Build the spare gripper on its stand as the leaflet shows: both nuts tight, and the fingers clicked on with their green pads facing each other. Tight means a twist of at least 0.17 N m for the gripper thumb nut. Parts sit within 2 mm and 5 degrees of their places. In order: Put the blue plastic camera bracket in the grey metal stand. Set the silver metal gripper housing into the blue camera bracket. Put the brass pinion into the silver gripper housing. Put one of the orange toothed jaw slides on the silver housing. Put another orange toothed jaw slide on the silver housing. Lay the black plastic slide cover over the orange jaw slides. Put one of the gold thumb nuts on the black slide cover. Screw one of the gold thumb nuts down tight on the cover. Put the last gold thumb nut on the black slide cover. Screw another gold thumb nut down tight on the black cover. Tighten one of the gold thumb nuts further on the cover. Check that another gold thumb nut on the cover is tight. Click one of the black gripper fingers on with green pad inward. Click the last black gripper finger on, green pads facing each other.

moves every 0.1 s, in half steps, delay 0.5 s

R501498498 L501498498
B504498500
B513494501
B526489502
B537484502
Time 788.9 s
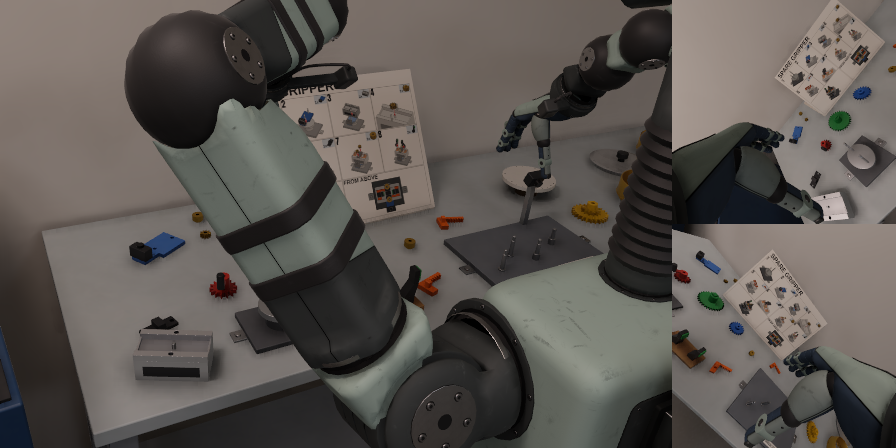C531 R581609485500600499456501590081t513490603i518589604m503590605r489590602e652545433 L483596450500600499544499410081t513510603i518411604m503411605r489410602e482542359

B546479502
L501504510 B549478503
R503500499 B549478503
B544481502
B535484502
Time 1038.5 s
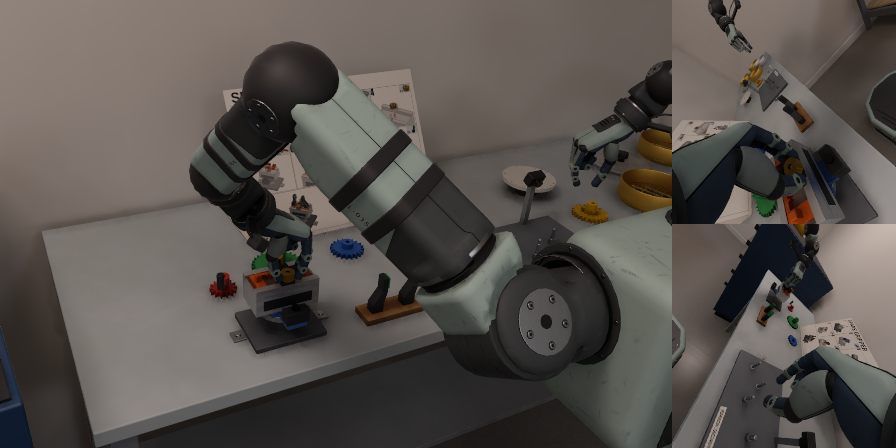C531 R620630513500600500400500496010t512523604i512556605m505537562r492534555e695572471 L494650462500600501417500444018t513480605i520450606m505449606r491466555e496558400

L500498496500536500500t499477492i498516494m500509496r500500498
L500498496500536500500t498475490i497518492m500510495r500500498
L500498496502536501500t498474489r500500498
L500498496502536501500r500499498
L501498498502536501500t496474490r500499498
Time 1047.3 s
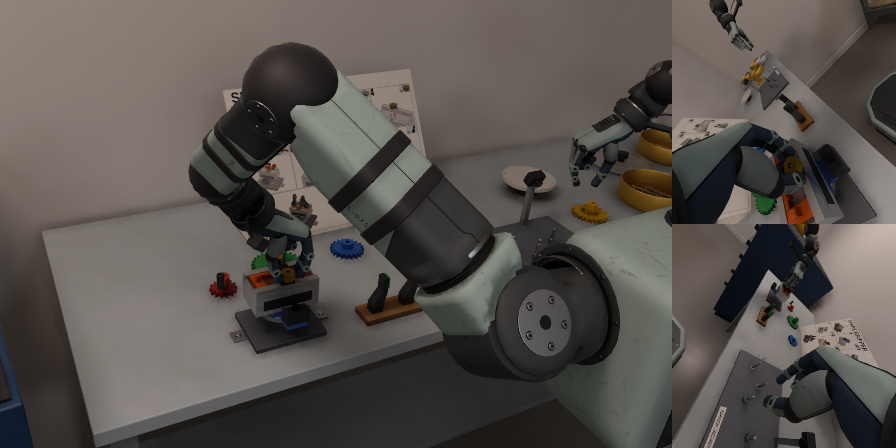C531 R619630513500600500400500496010t512523604i512556605m505537562r492534555e695572471 L494650462500600500420500440020t513478605i520446605m506446605r491466555e496557400

L499500497500536500500t502475491i497511495m499512494
L499498497500536500500t501480494i498510496m499509496r500500498
L499498497500536500500r500500498
L502498497500534500500t500482494i498511496r500500498
L502498497500536500500t499482494r500500498
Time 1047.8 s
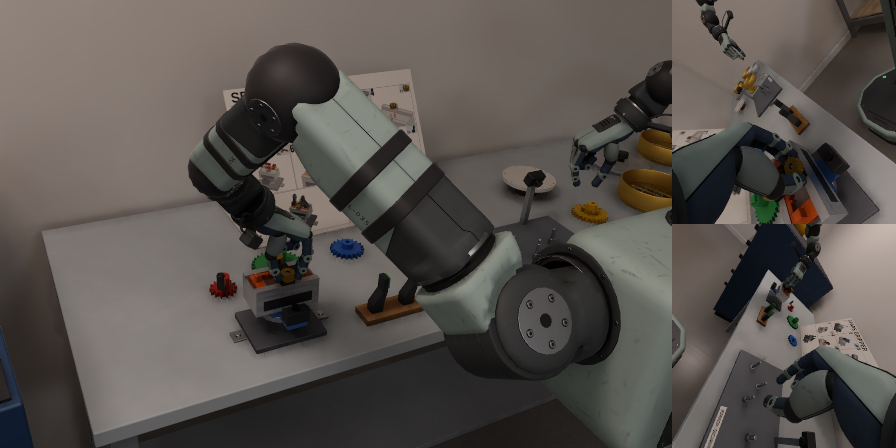C531 R620630513500600500400500496010t512523604i512556605m505537562r492534555e695572471 L494650462499600500412499452017t513479605i521450606m506449606r491466555e497558402

L500498496500536500500t498479493i498513495m500509496r500500498
L500498496500536500500t497477491i498514494m500510495r500500498
L500498496500536500500t496475490i497515494m500510495r500499498
L500498496500536500500r500499498
L500498496502536501500t494475490r500499498
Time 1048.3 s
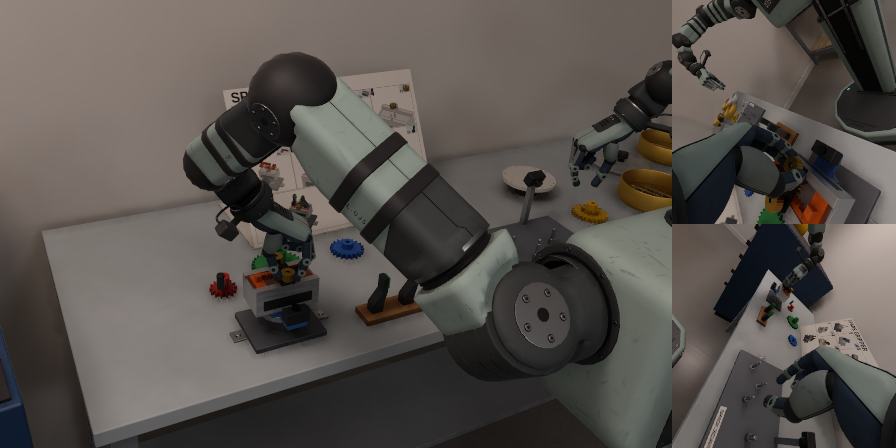C531 R619630513500600500400500496010t512523604i512556605m505537562r492534555e695572471 L494650462500600500401500486013t516476604i520449606m504451605r491466551e497563409

L500498496502534501500i498517493r500499498
L500498496500522500500t491476490
hold
Lt488476490
hold
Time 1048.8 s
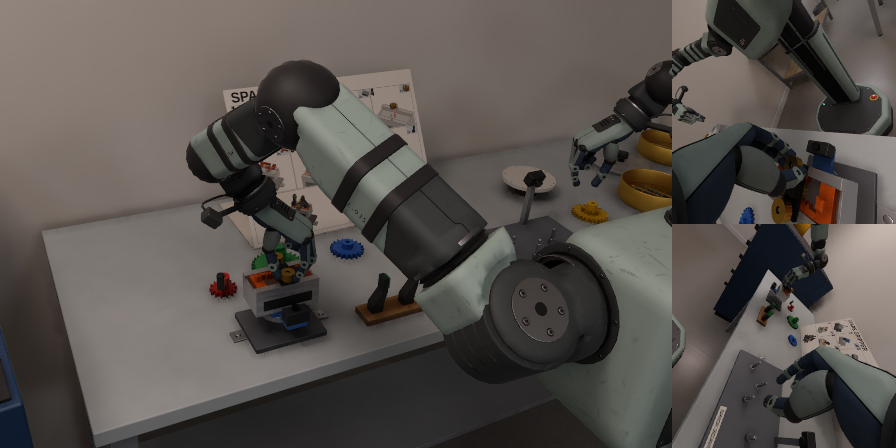C531 R620630513500600500400500496010t512523604i512556605m505537562r492534555e695572471 L494650462500600500402500519012t520475604i518448606m504453604r491465548e498566416

Lt494482493i499513495m501506497
L500498496500496500500t496494498i500505499m500502499
L499498495500492500500t500501500i500499500m500499500
L499498495500490500500
L499498495500486500500i499499500m500499500
L499500495500484500500t499501500m500499500
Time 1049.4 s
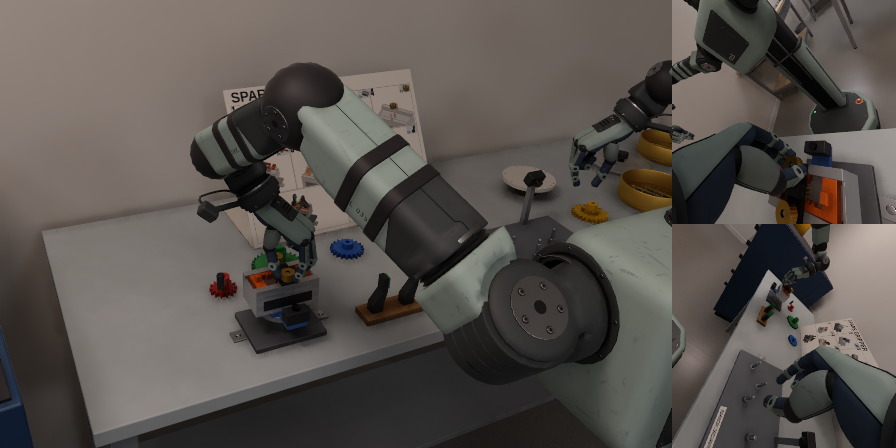C531 R620630513500600500400500496010t512523604i512556605m505537562r492534555e695572471 L494650462500600500404500528011t520475604i518448606m504453604r491464547e499567417

L499500495500476500500t499503500i500497500m500497500
L500498496500446500500t496507500i500493499m500490500r500501502
L499498497500412500500t494506500i501494499m501488500r500502505
L499498497500398500500t494502500r500502505e487464429
L499498497501402498500t496499500i501499500m501497500r500501505
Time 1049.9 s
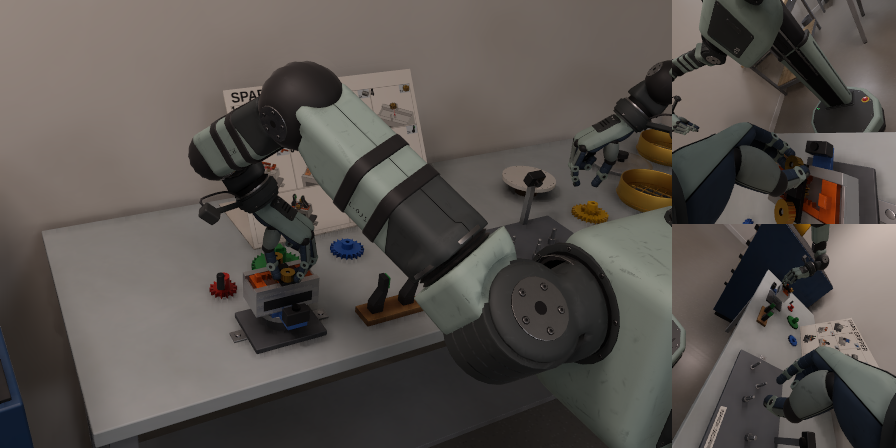C531 R620630513500600500400500496010t512523604i512556605m505537562r492534555e695572471 L494650462500600500402500518016t521477604i518446606m504451605r491464547e498566416

L501500498501438498500t497498500i501500500r500500504
L500500500500476500500
hold
hold
hold
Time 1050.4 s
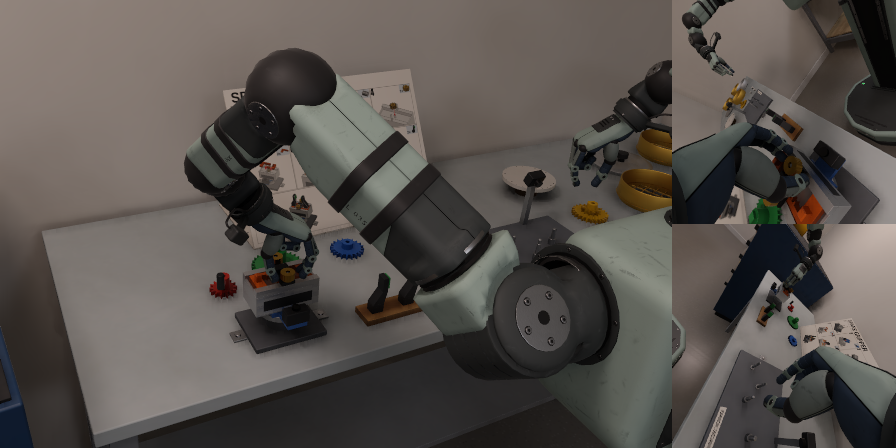C531 R619630513500600500400500496010t512523604i512556605m505537562r492534555e695572471 L494650462500600500414500449030t515482604i519440605m505439605r491466552e496559401

hold
Lt500498500i500503500m500502500
Lt500496500i500504500m500504500
Li500504500
Lt499497500i500504500m500504500
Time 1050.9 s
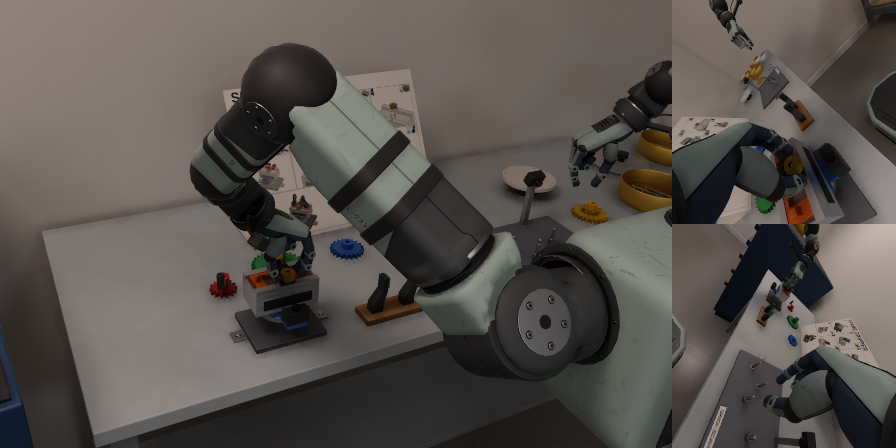C531 R619630513500600500400500496010t512523604i512556605m505537562r492534555e695572471 L494650462500600500420500440028t513481604i520440605m505440605r491466555e496558399

Lt499502500i500504500m500504500
L502498497500502500500i500504500m500504500
L502498497502516501500i500505500m500504500
L501498498502528501500i500505500m500504500
L499500497500534500500t500499500i500501500m500499500
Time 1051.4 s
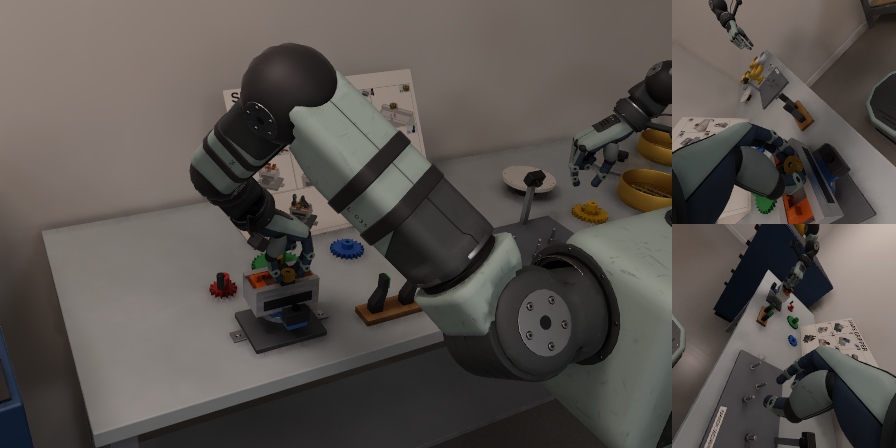C531 R619630513500600500400500496010t512523604i512556605m505537562r492534555e695572471 L494650462500600500420500440022t513478604i520444605m505444605r491466555e496558399

L499500497500536500500t501488498i499504498m500503498r500500499
L499500497500536500500t502478494i498509496m500508496r500500497
L499498497500536500500t503473490i498514495m500512495
L502498497500536500500i498514494
L502498497500536500500t502475490i498516494m499512495r500500498
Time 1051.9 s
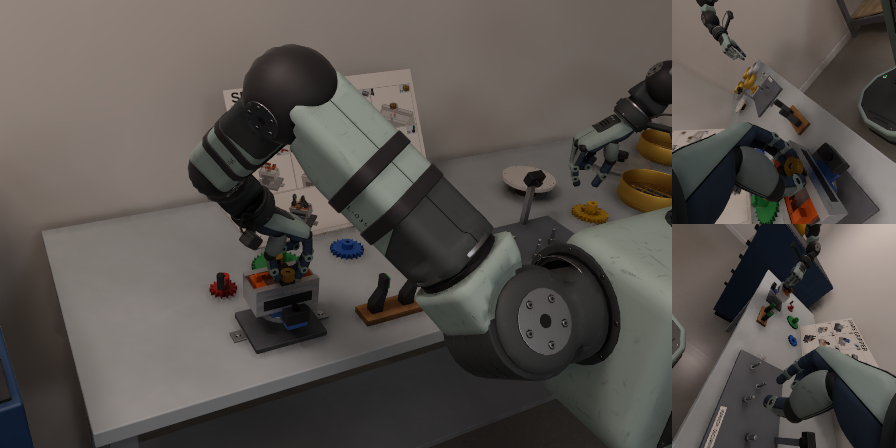C531 R620630513500600500400500496010t512523604i512556605m505537562r492534555e695572471 L494650462500600500411500455019t512480604i520449606m505449605r491466555e496559402

L502498497500536500500t500477491i497514494m499510495r500500498
L500498496500536500500t499475490i497515494m499511495r500500498
L500498496502536501500m500510495r500500498
L502498497502536501500t497475490r500499498
L502498497500536500500i497516494r500499498
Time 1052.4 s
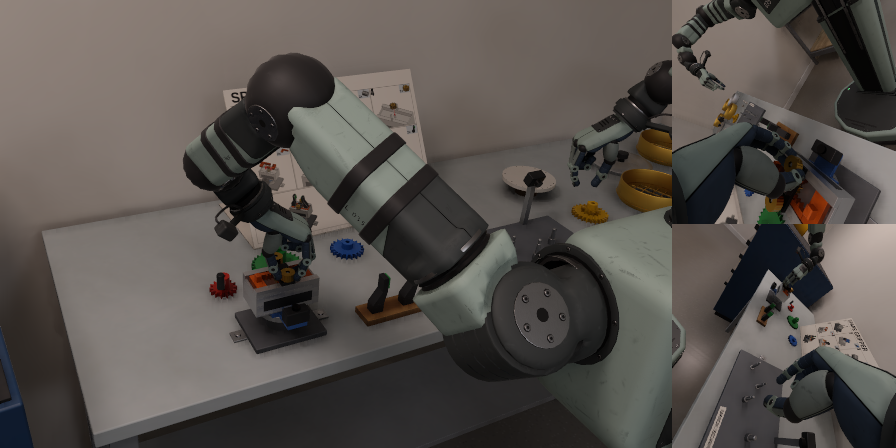C531 R619630513500600500400500496010t512523604i512556605m505537562r492534555e695572471 L494650462500600500401500486013t516476604i521449605m505451604r491466552e497563409

L502498497500534500500
L502498497500522500500t493476490r500499498
hold
hold
Lt490476489r500499500
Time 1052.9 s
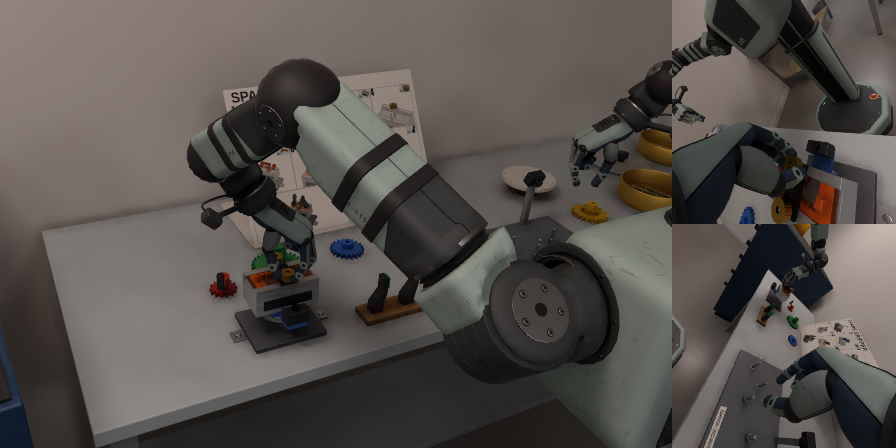C531 R619630513500600500400500496010t512523604i512556605m505537562r492534555e695572471 L494650462500600500402500519012t518475604i521449605m504452604r491465549e498566415

Lt497483494i498512496m501506497
L501498494500498500500t497494499i499504499m501502499r500500501
L501498494500494500500t500501500i500499500m500499500r500501500
L501498494500488500500
L500498493500486500500t499500500i500499500m500499500
L499498495500484500500t499500500i500499500m500499500
L499500497500476500500t499502500i500497500m500497500
